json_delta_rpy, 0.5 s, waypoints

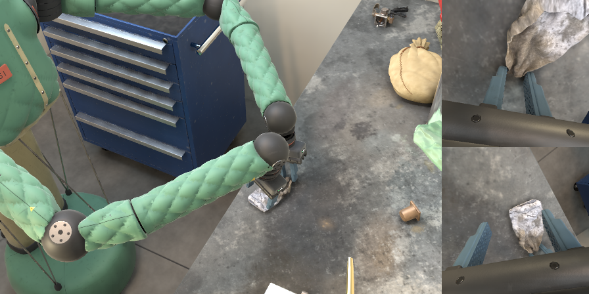R 888 62 109, -18 7 -98, -91 37 19, 70. L 901 219 17, 19 -10 -98, -98 -2 -19, 25. Camera 1302 -731 1310, -37 56 -75, 87 48 -7

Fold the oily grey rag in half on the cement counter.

{"right": {"position": {"x": 0.4, "y": 0.2, "z": -0.2}, "rotation": {"roll": 0.0, "pitch": 0.1, "yaw": 0.0}}, "left": {"position": {"x": 1.2, "y": -3.5, "z": 1.1}, "rotation": {"roll": -0.2, "pitch": 2.9, "yaw": -0.6}, "grip": 0.13}}
